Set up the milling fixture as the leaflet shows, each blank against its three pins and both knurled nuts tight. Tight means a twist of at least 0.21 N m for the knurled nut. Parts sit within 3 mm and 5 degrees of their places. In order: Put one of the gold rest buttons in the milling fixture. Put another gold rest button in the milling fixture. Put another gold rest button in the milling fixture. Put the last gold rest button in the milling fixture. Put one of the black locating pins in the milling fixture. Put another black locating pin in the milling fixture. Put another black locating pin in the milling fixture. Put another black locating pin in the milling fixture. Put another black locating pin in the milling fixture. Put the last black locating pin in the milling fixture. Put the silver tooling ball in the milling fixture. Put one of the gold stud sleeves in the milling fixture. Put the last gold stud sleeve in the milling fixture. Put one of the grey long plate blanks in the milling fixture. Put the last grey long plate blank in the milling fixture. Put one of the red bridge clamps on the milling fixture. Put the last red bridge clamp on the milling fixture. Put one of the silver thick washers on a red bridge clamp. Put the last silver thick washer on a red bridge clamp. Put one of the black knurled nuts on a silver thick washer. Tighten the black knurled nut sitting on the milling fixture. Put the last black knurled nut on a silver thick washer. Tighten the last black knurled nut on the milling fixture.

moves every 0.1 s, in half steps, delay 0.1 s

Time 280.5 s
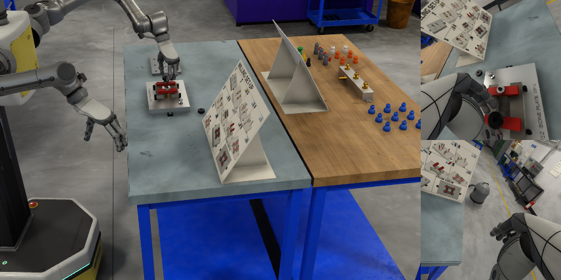C532 R419702572500600500593500464104t509490633i525612635m506613635r489613631e321646534 L451730745483598512422479559037t514476634i525423636m507423635r489457571e380650816

L498502507500384498500e514510490
L499500506501380498500
L499498504501378498500
L497498503501378498500e548504453
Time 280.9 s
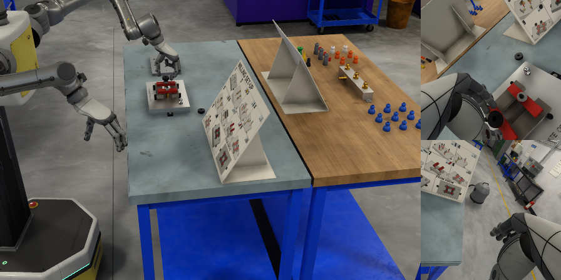C532 R419702572500600500593500464104t509490633i525612635m506613635r489613631e321646534 L451730745480598495404480481037t514476634i525423636m507423635r489457571e385652812

L495498505502378500500
L495498505504378501500
L493504504504378501500e553506438
L492510502502380501500e545504442
